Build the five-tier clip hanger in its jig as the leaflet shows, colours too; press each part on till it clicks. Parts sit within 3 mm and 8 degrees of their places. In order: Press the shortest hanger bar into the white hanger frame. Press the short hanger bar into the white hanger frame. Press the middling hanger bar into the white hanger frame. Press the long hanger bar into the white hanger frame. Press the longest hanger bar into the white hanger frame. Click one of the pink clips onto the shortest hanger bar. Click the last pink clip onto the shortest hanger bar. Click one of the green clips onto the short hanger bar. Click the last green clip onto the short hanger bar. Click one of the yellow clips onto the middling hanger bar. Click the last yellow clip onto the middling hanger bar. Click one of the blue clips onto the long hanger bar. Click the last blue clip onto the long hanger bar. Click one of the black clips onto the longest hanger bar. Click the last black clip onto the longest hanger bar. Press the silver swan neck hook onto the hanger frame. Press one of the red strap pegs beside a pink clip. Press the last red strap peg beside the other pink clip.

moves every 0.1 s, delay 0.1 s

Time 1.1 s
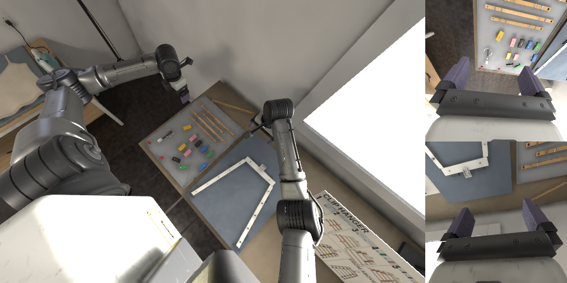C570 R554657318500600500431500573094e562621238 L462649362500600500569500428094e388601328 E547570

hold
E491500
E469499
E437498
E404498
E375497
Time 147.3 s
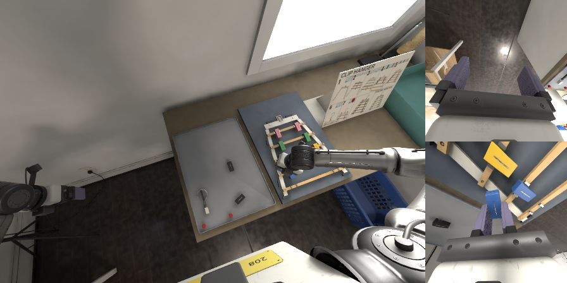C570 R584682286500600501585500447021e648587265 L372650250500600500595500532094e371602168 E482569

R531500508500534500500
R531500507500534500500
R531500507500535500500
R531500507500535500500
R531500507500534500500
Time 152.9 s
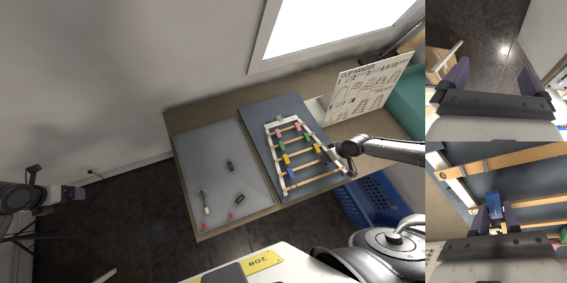C570 R642690301500600500406500467030e654575258 L372650250500600500595500532094e371602168 E482569

R499493500
R497486499500500500530
R487486494501499500500
R474492488500497500500
R458498481500495500500
R447500477500494500500
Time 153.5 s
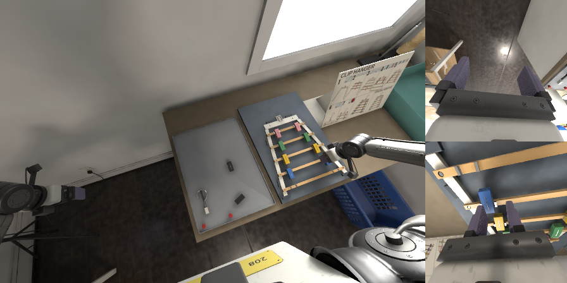C570 R635685297500600500407500464047e654571257 L372650250500600500595500532094e371602168 E482569

R441500474500494501500
R440500473500494501500
R439501473500494500500
R439501473500493500500e492526511
R438501473499493500500
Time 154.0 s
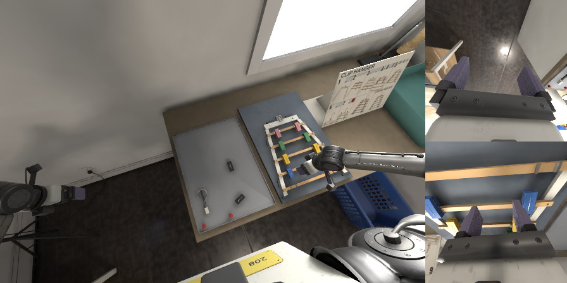C570 R601686282500600500412501453060e652580259 L372650250500600500595500532094e371602168 E482569

R439501474500493500500
R439501472499494500500
R439501473500494501500
R439501473500494501500
R440501473500493500500e466551516
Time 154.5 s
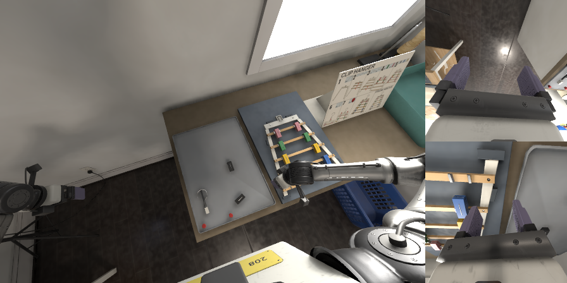C570 R573686269500600501417500444060e642602266 L372650250500600500595500532094e371602168 E482569

R439501473499493500500
R439501474500493500500
R444503475500494500500
R450505477500495500500
R463509483500496500500
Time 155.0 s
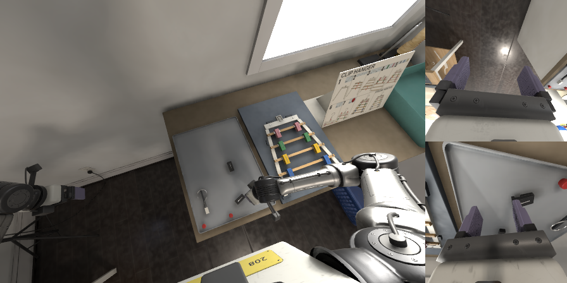C570 R542687256500600500424500435060e619628271 L372650250500600500595500532094e371602168 E482569

R475511489e473519501
R489511495
R497509499
R500506500
R500503500
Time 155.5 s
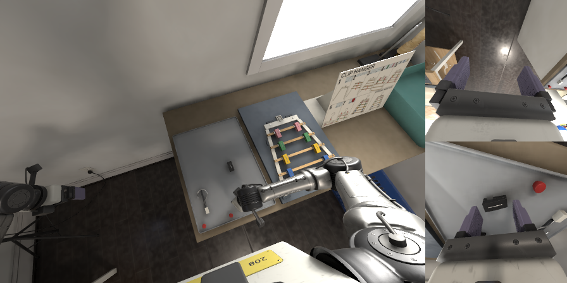C570 R533692252500600501426500433060e612634271 L372650250500600500595500532094e371602168 E482569

hold
hold
hold
hold
R500505501
R501510501
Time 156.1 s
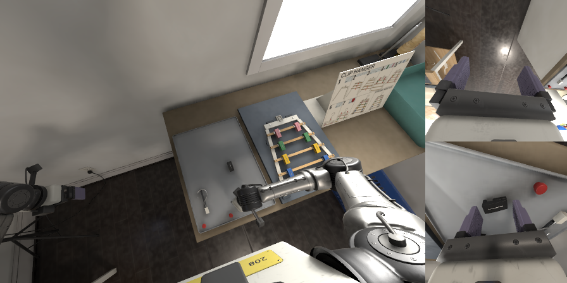C570 R533693252500600501426500433060e612634271 L372650250500600500595500532094e371602168 E482569

R501513501
R500513500499500500488
R500510500
R500506500500500500500
hold
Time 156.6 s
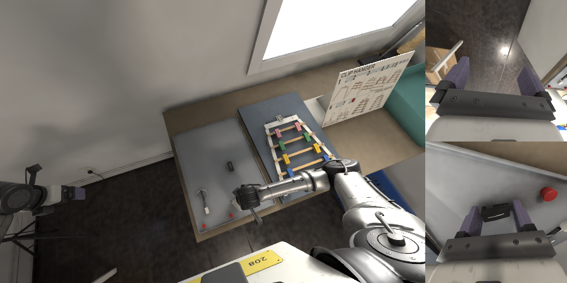C570 R533698252500600500426500433060e611635270 L372650250500600500595500532094e371602168 E482569

hold
hold
hold
R500500500500500500479
hold
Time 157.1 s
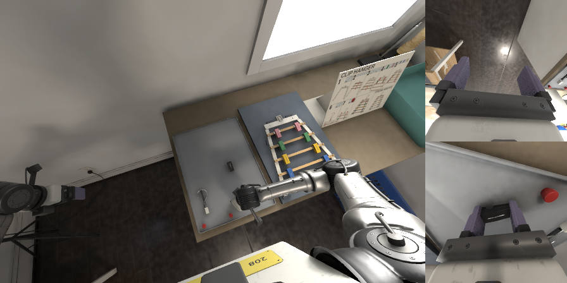C570 R533698252500600500426500433048e611635270 L372650250500600500595500532094e371602168 E482569

hold
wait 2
R500492500
R501483500
R504475501500498500500
R509473502500495500500
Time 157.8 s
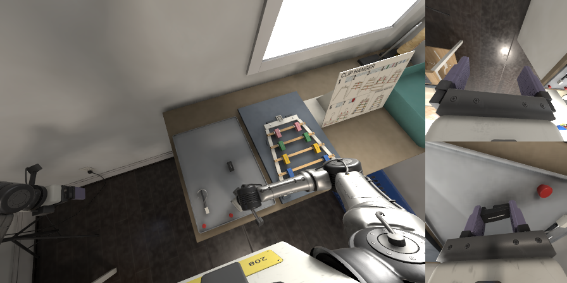C570 R534692252500600500427500432047e613633271 L372650250500600500595500532094e371602168 E482569

R521476504500489500500
R534482506500483500500
R550490509500475500500e542455505
R560496511500469499500
R565499512500466499500
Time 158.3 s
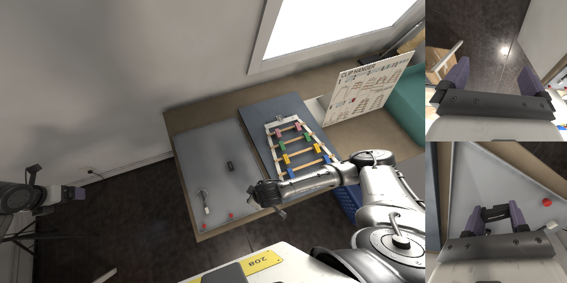C570 R554684256500600500456500410047e630614273 L372650250500600500595500532094e371602168 E482569

R565499511500466500500
R565500511500466500500
R564501512500467500500
R558503511500470500500
R550504509500474500500
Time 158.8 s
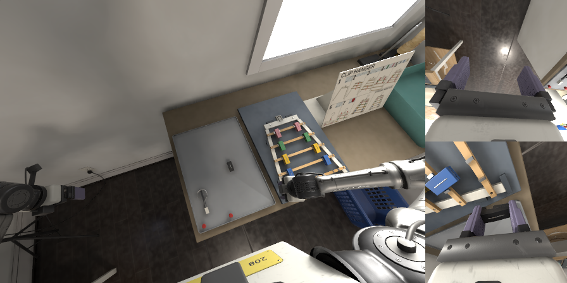C570 R587685262500600500513500401047e649586263 L372650250500600500595500532094e371602168 E482569

R536507506500481500500
R522509504500488499500
R509509502500494499500
R502507500
R500505500
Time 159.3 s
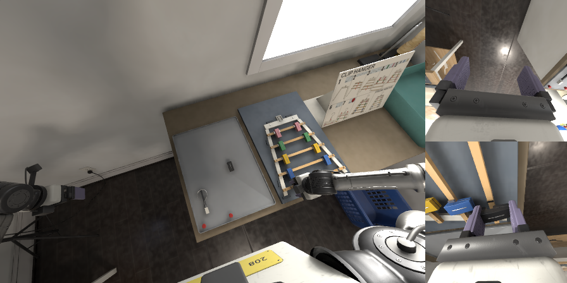C570 R598688264500600500533500405047e652581260 L372650250500600500595500532094e371602168 E482569

R500503500
hold
R500501500
hold
hold
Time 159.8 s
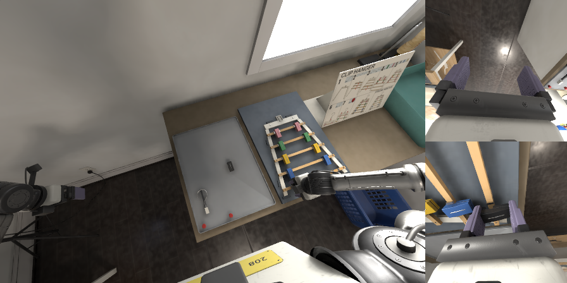C570 R598690264500600500533500405047e652582260 L372650250500600500595500532094e371602168 E482569

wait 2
R500501499500499501500
R501501498
R501502498
R500504499
R500506500
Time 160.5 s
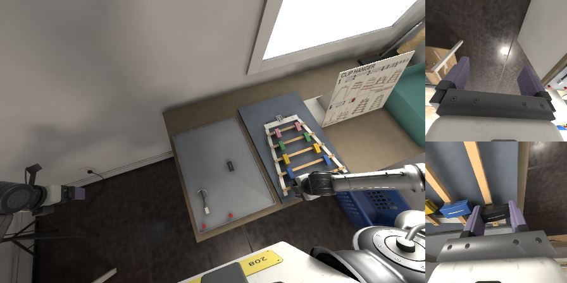C570 R598691263500600500533500406047e651583260 L372650250500600500595500532094e371602168 E482569

R500507500
R500507500
R499507500
R500507500
R500510500
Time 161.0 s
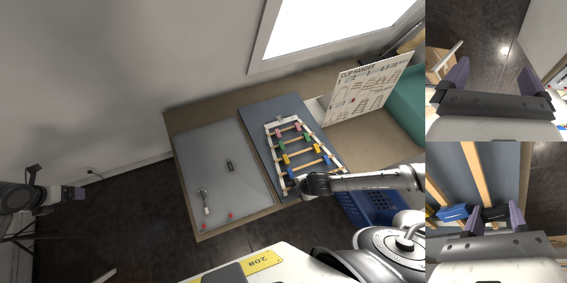C570 R598693263500600500533500406047e651585261 L372650250500600500595500532094e371602168 E482569

R500511500
hold
hold
R500505500
R500500500
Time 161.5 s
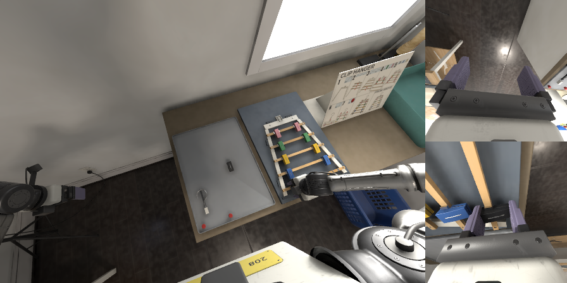C570 R598693263500600500533500406047e651585261 L372651250500600500595500532094e371603168 E482569

R500498500
hold
R500498500
hold
hold
hold
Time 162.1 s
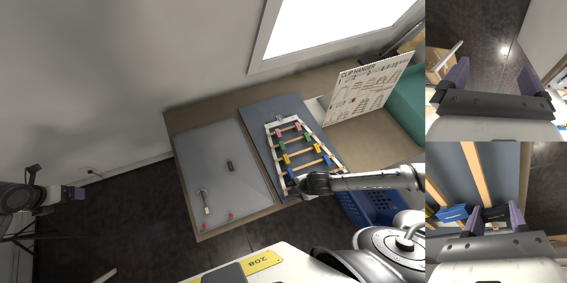C570 R598692263499600500533500406047e651584261 L372650250500600500595500532094e371602168 E482569

hold
R500500500501500500507
R500501500501500500510
R500501500501500500509
hold
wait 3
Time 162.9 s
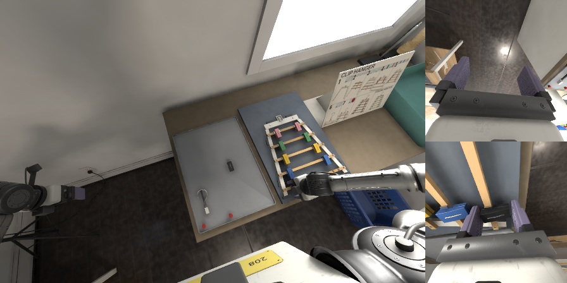C570 R598693263499600500533500406056e651584261 L372650250500600500595500532094e371602168 E482569

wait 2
R500493500
R499487500
R494483503
R486484506500500499504
R471489511
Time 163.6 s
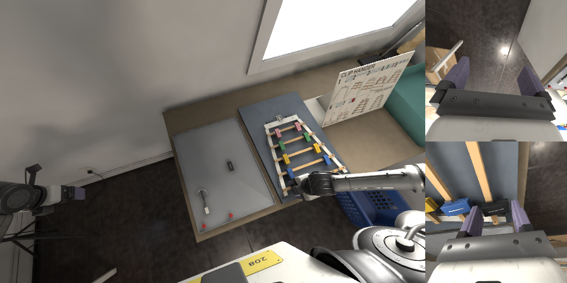C570 R595686264500600500533500406056e652582260 L372650250500600500595500532094e371602168 E482569

R458495515
R449499518e477531530
R444500520
R441501522
R441501522
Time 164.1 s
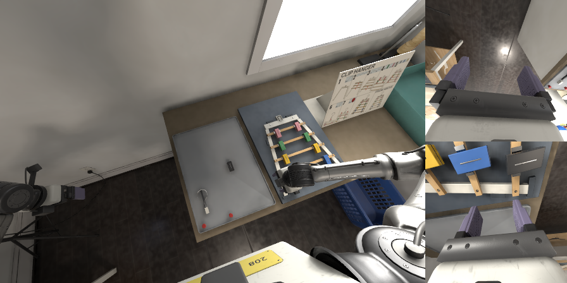C570 R572685273500600500533500406060e639597275 L372650250500600500595500532094e371602168 E482569

R441501522
R442501522
R441501521500501501500
R442501521
R448503519
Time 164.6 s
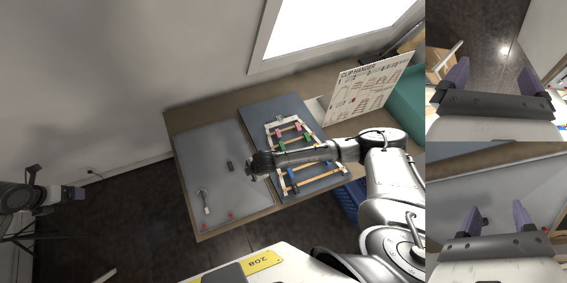C570 R541686284500600500533500405060e615612289 L372650250500600500595500532094e371602168 E482569

R456506517e458513518
R469510511
R481511507
R492510503
R498508501
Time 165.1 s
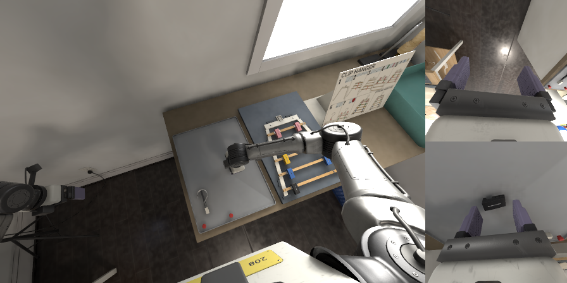C570 R524690290500600500533500405060e601617294 L372650250500600500595500532094e371602168 E482569

R500505500
hold
R500501500
hold
hold
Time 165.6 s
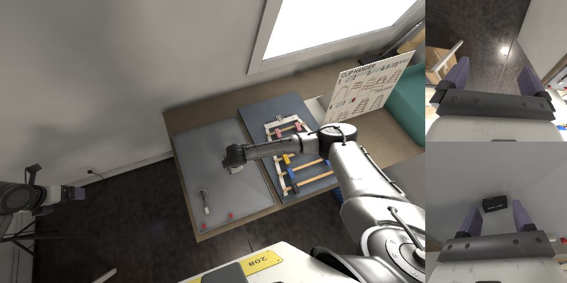C570 R524692290500600500533500405060e601618294 L372650250500600500595500532094e371602168 E482569

hold
R500505500
R501510501
R501513501
R500512500500499500487
R499509500
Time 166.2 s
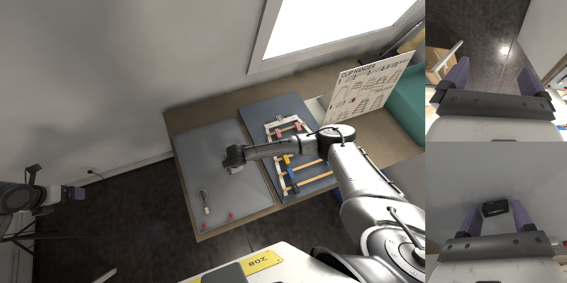C570 R524696290500600500533500405060e600620293 L372650250500600500595500532094e371602168 E482569

R499505500500500500500
R500502500
hold
R501501500500500500490
R501501500500500500490
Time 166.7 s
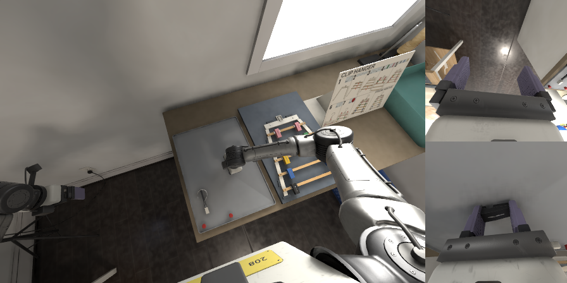C570 R524698290500600500533500406048e599620293 L372650250500600500595500532094e371602168 E482569

R501501500500500500490
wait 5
R500493500
R501484500
R503476500
R508473500
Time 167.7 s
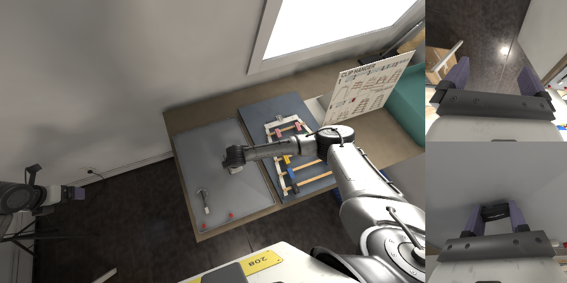C570 R524693290500600500533500406047e601618294 L372650250500600500595500532094e371602168 E482569

R519475499
R531480498
R547489497
R558495496
R564499495
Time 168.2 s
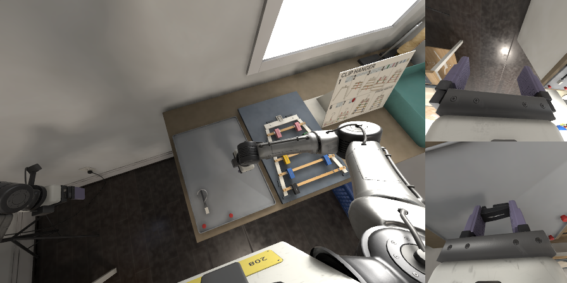C570 R543683289499600500533500406047e620608289 L372650250500600500595500532094e371602168 E482569

R565500495
R565500495e543465472
R565500496
R564500497
R565501495
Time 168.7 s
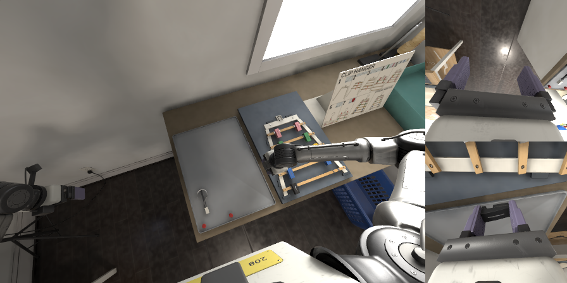C570 R577683287499600500533500406047e642590273 L372650250500600500595500532094e371602168 E482569

R564500495500500499500
R565500496
R564500497
R565500496
R565500495
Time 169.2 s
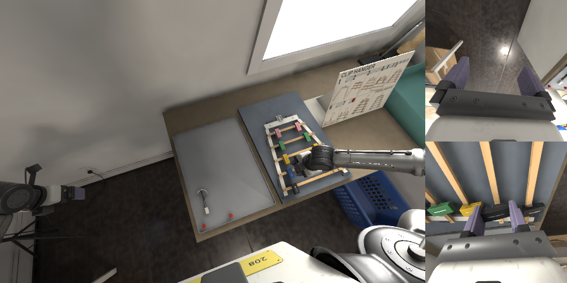C570 R607684285500600500533500406047e654574258 L372650250500600500595500532094e371602168 E482569

R565500495
R564500496
R563500496
R556502497
R548505497
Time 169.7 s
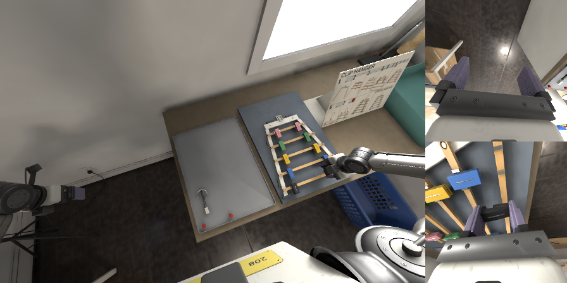C570 R640684283500600500533500406047e657564250 L372650250500600500595500532094e371602168 E482569

R533508498
R519509499
R508509500
R503507500
R500505500
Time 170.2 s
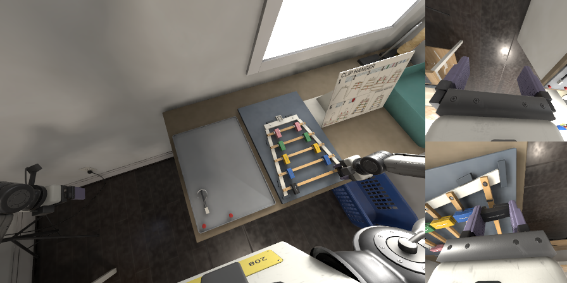C570 R653688283500600500533500406047e656566251 L372650250500600500595500532094e371602168 E482569

hold
R499501500
hold
R500501500
hold
R500500500
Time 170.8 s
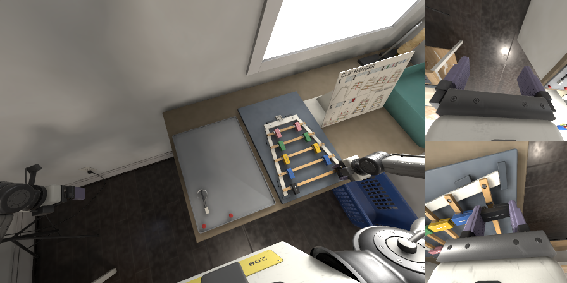C570 R653689283500600500533500406047e656567252 L372650250500600500595500532094e371602168 E482569

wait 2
R499500500
hold
R498501499
R498502499
R499504500
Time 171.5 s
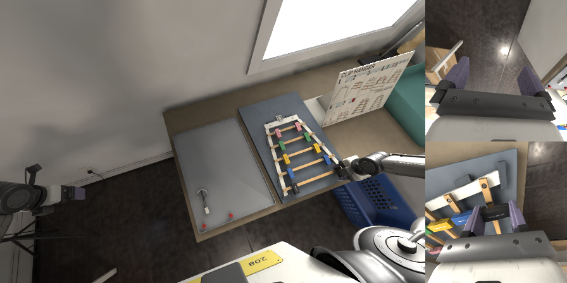C570 R652689282500600500533500406047e656567252 L372650250500600500595500532094e371602168 E482569

R500506500
R500508500
R500508500
R500508500
R499508500
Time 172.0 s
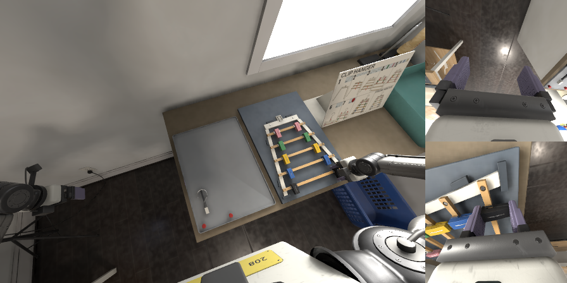C570 R652692283500600500533500406047e656570253 L372650250500600500595500532094e371602168 E482569

R499511499
R499512499
hold
hold
R499505499
R499499499
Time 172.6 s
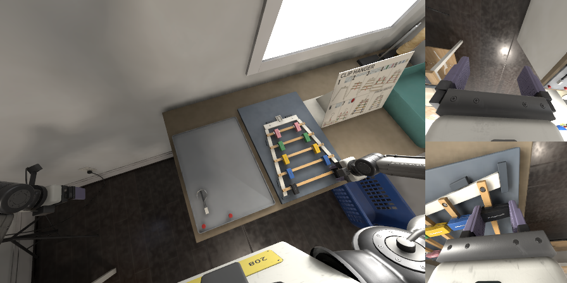C570 R652692282500600500533500406047e655570253 L372651250500600500595500532094e371603168 E482569

R499498500
R499497500
hold
hold
hold
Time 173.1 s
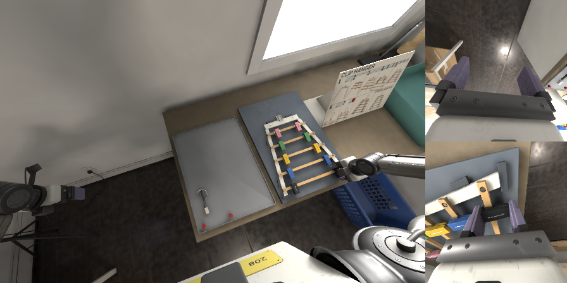C570 R652691283501600500533500406047e656569253 L372650250500600500595500532094e371602168 E482569

hold
hold
R499501500500500501507
R499502500500500501510
R499501500500500501509
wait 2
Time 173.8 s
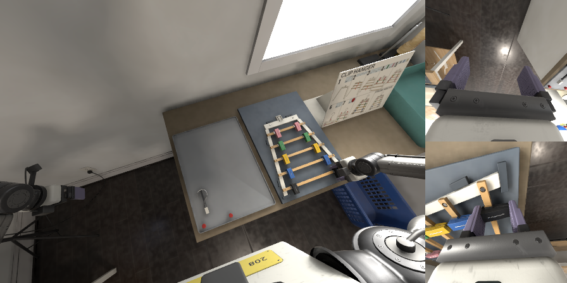C570 R652692283500600500533500406057e656570253 L372650250500600500595500532094e371602168 E482569

hold
hold
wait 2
R500493499
R499486499
R493483498501502500500
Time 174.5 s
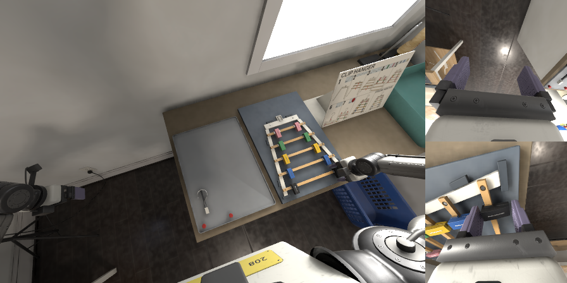C570 R652690282500600500533500406056e656567252 L372650250500600500595500532094e371602168 E482569

R483486496500505500472e504489490
R467491491500509500500
R454496488500513500500
R444499484500515500500
R439500484500517501500
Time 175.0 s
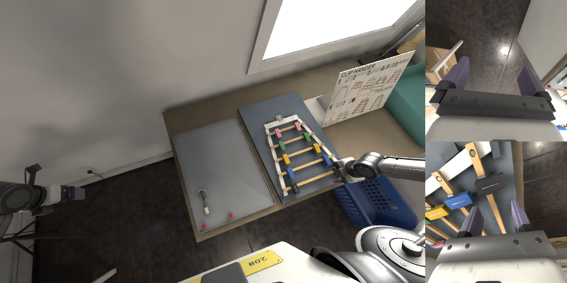C570 R637685278500600500519500402047e657565250 L372650250500600500595500532094e371602168 E482569

R438501483500518501500
R439501483500518500500
R438501483500518500500
R438501483500519500500
R438501483499519501500
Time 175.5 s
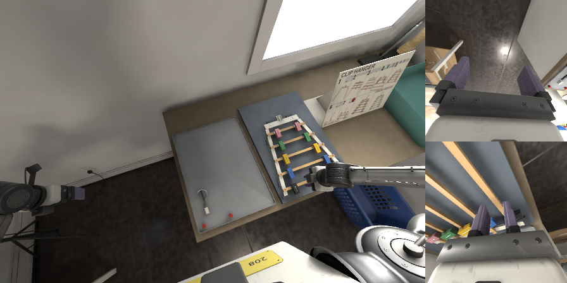C570 R602685268500600501484501401028e653576258 L372650250500600500595500532094e371602168 E482569

R438500483499518501500e480538528
R438500483500518500500e475542531
R438500484500518500500
R438501483500518500500
R438501483500518500500
